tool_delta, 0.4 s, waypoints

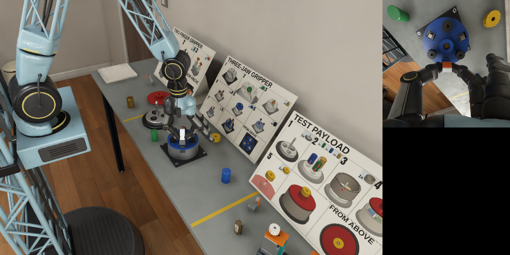R -31 664 823, 5 100 -1, 100 -5 -1, 11, tips 0 -18 175, 30 99 175, 0 16 178, -30 108 171. Camera 784, 0 61 79, 100 0 0

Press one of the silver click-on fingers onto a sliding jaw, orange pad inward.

R500500504500500500490t500528486i500500500m500457474r500500500
